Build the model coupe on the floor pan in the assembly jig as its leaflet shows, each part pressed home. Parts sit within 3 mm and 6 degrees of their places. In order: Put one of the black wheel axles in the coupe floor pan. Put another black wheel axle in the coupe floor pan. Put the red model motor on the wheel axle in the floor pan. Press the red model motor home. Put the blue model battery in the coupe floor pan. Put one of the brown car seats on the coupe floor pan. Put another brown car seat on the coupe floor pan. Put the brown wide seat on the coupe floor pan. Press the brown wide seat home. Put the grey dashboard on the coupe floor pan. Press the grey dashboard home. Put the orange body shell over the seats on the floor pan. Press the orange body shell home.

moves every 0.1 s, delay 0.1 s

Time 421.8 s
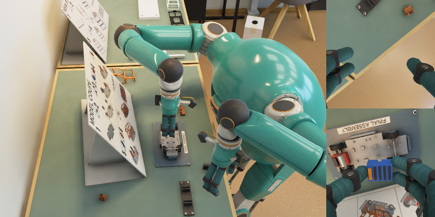C542 R507726475500600501498501400028t500476645i512522647m488522647e470679541 L539707412500600500565500576069t500544645i512457646m488457646e604671382

R503524489499492500500
R501526497
R500516500
R500505500
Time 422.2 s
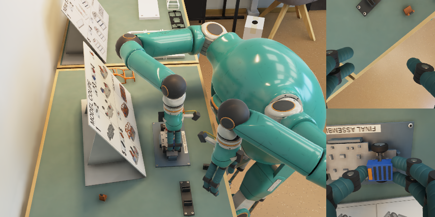C542 R508736471500600501509501400028t500476645i512522647m488522647e471685535 L539707412500600500565500576069t500544645i512457646m488457646e605671382

hold
hold
R499502500500501499500
R499504499501502498500
R499505499
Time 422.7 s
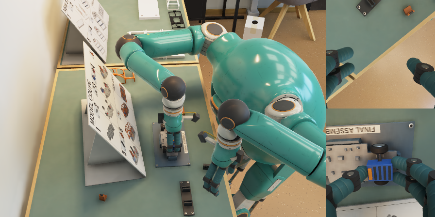C542 R508737471501600500508500400028t500476645i512522647m488522647e471686535 L539707412500600500565500576069t500544645i512457646m488457646e605671382

R500505500
R500503500
R500502500
R500503500
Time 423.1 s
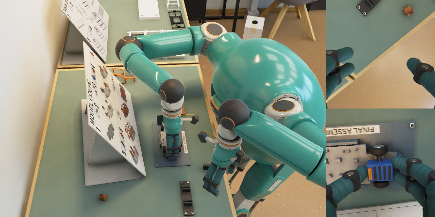C542 R508739470502600501507501400028t500476645i512522647m488522647e471688535 L539707412500600500565500576069t500544645i512457646m488457646e605671382

R500504500
R500503500
R500503500
hold
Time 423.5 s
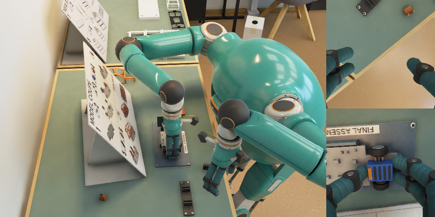C542 R508740470502600501507501400028t500476645i512522647m488522647e471689535 L539707412500600500565500576069t500544645i512457646m488457646e605671382

hold
R500504500t500508497i500495499m500495499
R500506500t500516494i500489497m500489497
R500509500t500524490i500482494m500482494
R500511500t500526489i500480493m500480493
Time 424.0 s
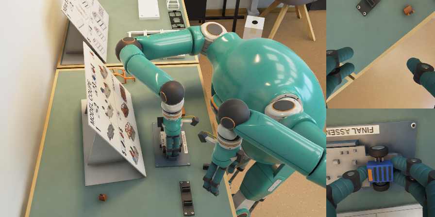C542 R508741470501600501507500400027t500477645i512521646m488521646e471689535 L539707412500600500565500576069t500544645i512457646m488457646e605671382

R500511500
R500509500
R500505500i500481493
R500501500
R500500500
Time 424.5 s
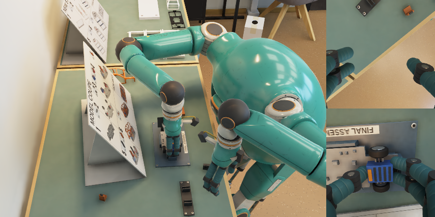C542 R508741471501600500507500400026t500478645i512520646m488521646e471689535 L539707412500600500565500576069t500544645i512457646m488457646e605671382

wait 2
Rt500513496i500490497m500490497
Rt500499500i500499500m500499500
Rt500498500i500501500m500501500
Rt500497500i500503500m500503500
Rt500497500i500504500m500504500
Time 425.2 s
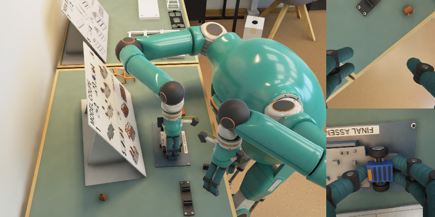C542 R508741470502600501507501400029t500475645i512522646m488522646e471689535 L539707412500600500565500576069t500544645i512457646m488457646e605671382

hold
Rt500499500m500504500
Ri500502500
hold
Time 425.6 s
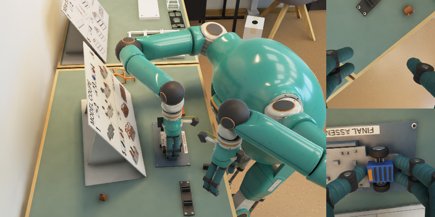C542 R508741471502600501507501400035t500473645i512525646m488525646e471689535 L539707412500600500565500576069t500544645i512457646m488457646e605671382

hold
Ri500502500
Rm500499500
Ri500503500m500500501
R500493500t500491500i500509500m500508500 L493501499t500491500i500509500m500509500
R500481500t500479500i500517500m500517500 L481504498500502500500t500488500i500512500m500512500
R497472503500502500500t500479500i500518500m500519500 L466508496500504500500t500488500i500512500m500512500
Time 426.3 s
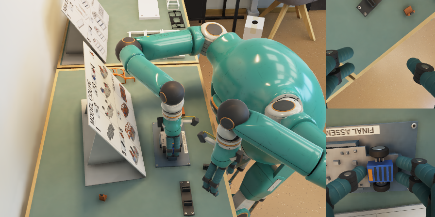C542 R508740471502600501507501400039t500472645i512528646m488527646e471689535 L538707412500600500565500576067t500543645i512458646m488458646e603671381

R494468509500506500500t500486500i500514500 L450512494500505500500t500488500i500512500m500512500
R487475522500515500500m500508500 L440517493500505500500t500488500i500512500m500512500
R478489539500527501500e488489543 L437520493499505501500t500488500i500512500m500512500e443514501
R471497552501535501500e487492559 L437522493499506501500t500498500i500502500m500501500e448513505
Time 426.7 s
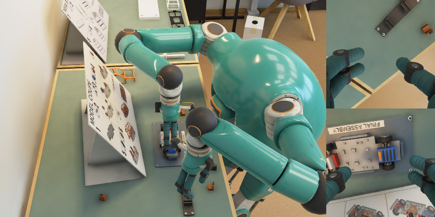C542 R505728475501600500496501400076t500452645i512546646m488545646e470682540 L518712409501600501570499571037t500527646i512473647m488473646e583677379

R468496557500539500500e492492567 L437522493499506501500t500495498i500504499m500504499
R469491559500541500500 L437523494499506501500t500499500i500501500m500501500
R471487562501541500500 L437521497499506501500t500495499i500504499m500504499
R474483563501541500500 L440516505499506502500t500494499i500505499m500505499
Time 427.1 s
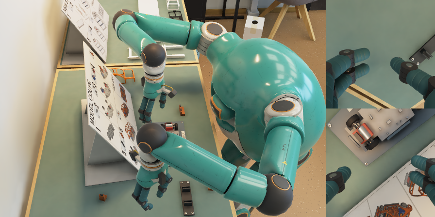C542 R492725500501600500441500419078t500452645i512547646m488547646e466678569 L491722407501600500576499565025t500521645i512479646m488478646e559683383

R479480564501542500500 L444512514499506502500t500499500i500502500m500502500
R484478566501542500500e532485570 L450507525500506501500t500500501
R487478567501541500500e541485569 L455503535500506501500t500497500i500502500m500502500
R490480567501540500500 L464500536499505502500t500500501i500499500m500500501
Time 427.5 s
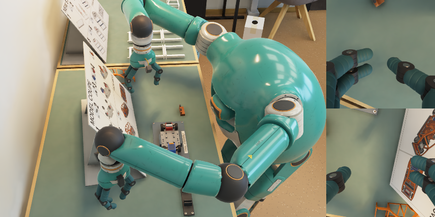C542 R482717528500600500404500470078t500452645i512547646m488547646e476673601 L466728413501600501582498558019t500518645i512482646m488481646e537687396

R492482567501540500500 L475500531499504501500t500502501i500500501
R494486559501536500500 L486499520500503501500t500503501m500500501
R495491545501527500500 L495500508500501501500
R497495528501517500500
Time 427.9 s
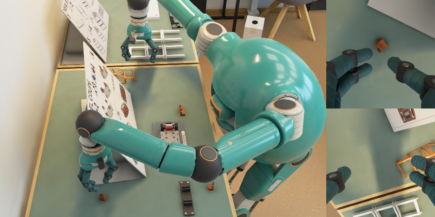C542 R479709557500600499404500529078t500452645i512547646m488547646e498671626 L455729426501600500585499552020t500518646i512482647m488481647e526686408

R498498511
R499499502
R500500500500500500500
hold
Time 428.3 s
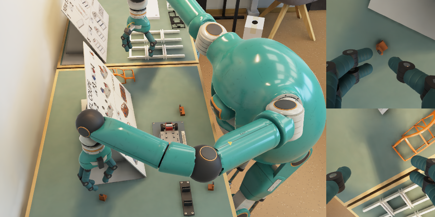C542 R478708564500600500410500544078t500452645i512547646m488547646e504671631 L454729426500600500585500553020t500519646i512482647m488482647e526686408

hold
L499515500500503500500
L499530500500506500500
L500533500500505500500
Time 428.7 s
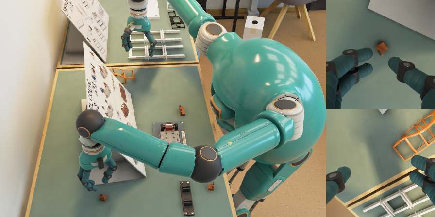C542 R478707564500600500410500544078t500452645i512547646m488547646e504671631 L454731426500600500586500551020t500519646i512482647m488482647e526688408

L500526500
L500515500
hold
hold
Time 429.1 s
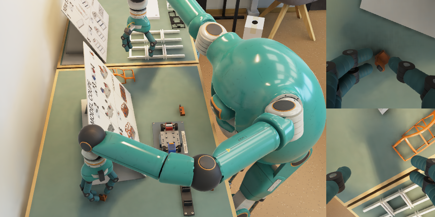C542 R478708564500600500410500544078t500452645i512547646m488547646e504671631 L454742426500600500588500547020t500519646i512482647m488482647e526693406

hold
L501500499500501500500
hold
L500501499500501500500
hold
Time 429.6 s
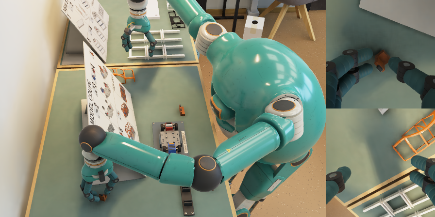C542 R478708564500600500410500544078t500452645i512547646m488547646e504671631 L454742426500600500589500547020t500519646i512482647m488482647e526693406

hold
hold
Lt500488499m500515496
hold
Lt500490499
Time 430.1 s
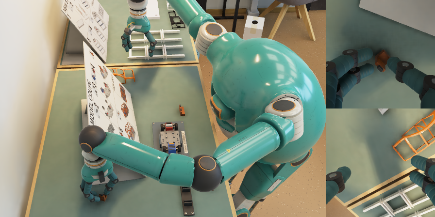C542 R478708564500600500410500544078t500452645i512547646m488547646e504671631 L454743426500600500589500546013t500514646i512482647m488488646e526694406

hold
Lt500496499m500508498
Lt500494498m500511496
Lt500492497m500514495
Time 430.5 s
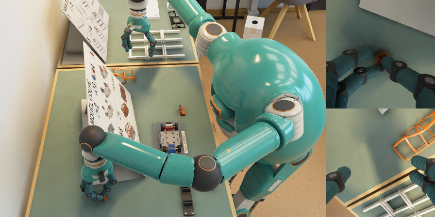C542 R478708564500600500410500544078t500452645i512547646m488547646e504671631 L454743426500600500589500546004t500509646i512482647m488494645e526694406

Lt500491496m500516493
Lt500489495m500517491
Lt500488494m500517490
hold
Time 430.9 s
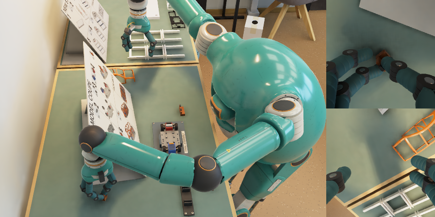C542 R478708564500600500410500544078t500452645i512547646m488547646e504671631 L454743426500600500589500546003t500509646i512482647m488496645e526694406

hold
L500486500
L502471498t500497499m500502497
L509461488501496500500t500496498m500503496
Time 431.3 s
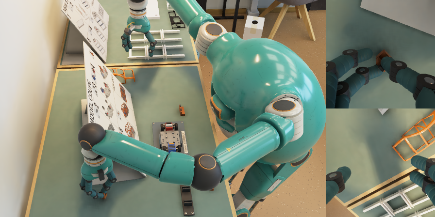C542 R478708564500600500410500544078t500452645i512547646m488547646e504671631 L454738426500600500589500546003t500509645i512482647m488496644e526692406

L519461478501492500500t500494497m500504495
R500500499 L532474475501489500500t500493496m500507494
L543490479501487499500t500492496m500510494
L554499489501486499500m500514494e546498464
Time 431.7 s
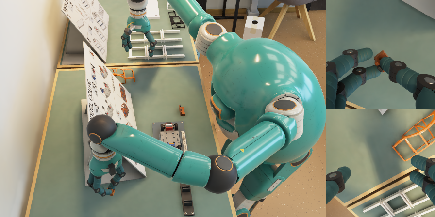C542 R478708564500600500410500544078t500452645i512547646m488547646e504671631 L465725417499600501582500557003t500507644i512482647m488494643e534686399

L560500502501486499500
L556501514502487498500
L545501523502489498500
L531501532502492499500t500499501m500505500
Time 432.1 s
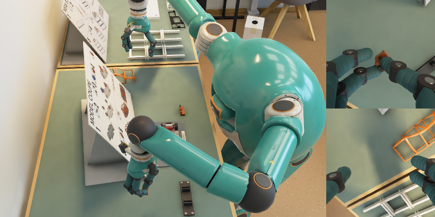C542 R478708564500600500410500544078t500452645i512547646m488547646e504671631 L489725419499600502569499572003t500508644i512482647m488495643e553685386

L518500541502495499500m500507499
L505500554501497499500t500497500m500510499
L495500564t500494498m500512496e459499523
L490500567t500492496m500513494e454497530
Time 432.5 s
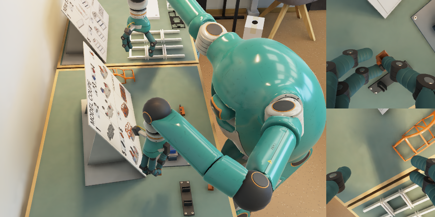C542 R478708564500600500410500544078t500452645i512547646m488547646e504671631 L495725439499600503564498577004t500510647i512482647m488496645e551685386

L490500565t500489494m500512492e456496534
L493500553
L495500538
L497501520t500497499m500501498
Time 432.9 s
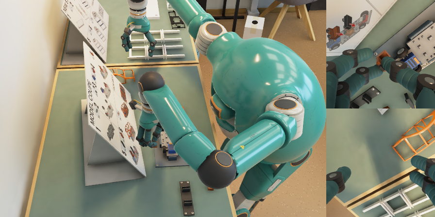C542 R478708564500600500410500544078t500452645i512547646m488547646e504670631 L492725465500600503564497577003t500509645i512482647m488496644e533683400

Lt500496498m500502497
Lt500494498m500504496
Lt500493497m500507495
Lt500492496m500510494 B499500500
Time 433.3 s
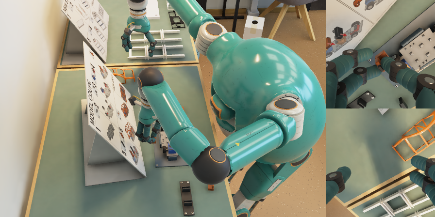C542 R478708564500600500410500544078t500452645i512547646m488547646e504671631 L491725468500600504564497577003t500508645i512482647m488494643e530683404

Lt500492496m500513494 B491497500
B477491500
B464486501
B457483501
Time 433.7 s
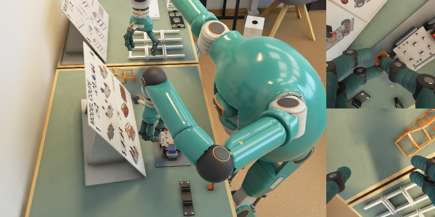C542 R482708568501600500410501544078t500452645i512547646m488547646e507671634 L495725472500600504564496577003t500508645i512482647m488494643e533683407

B457484501
B466488501
B482493501
hold
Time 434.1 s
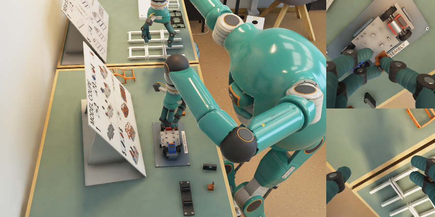C542 R497707581500600499410500543078t500452645i512547646m488547646e521671647 L510724485499600504563498577003t500508645i512482647m488495643e548683419

hold
hold
hold
hold
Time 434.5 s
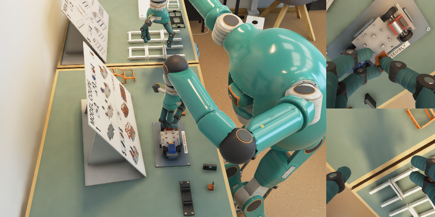C542 R496708580500600500410500543078t500452645i512547646m488547646e522671647 L509725485500600504563497577003t500508645i512482647m488495643e548683420

hold
hold
hold
hold
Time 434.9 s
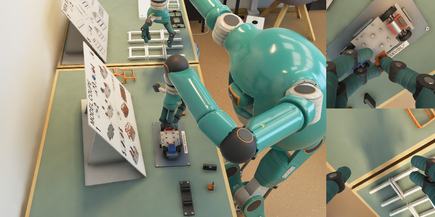C542 R496708580500600500410500543078t500452645i512547646m488547646e522671647 L509725485500600504563497577003t500508645i512482647m488495643e548683420

L500511501
L500521501
L500522501
L500518501
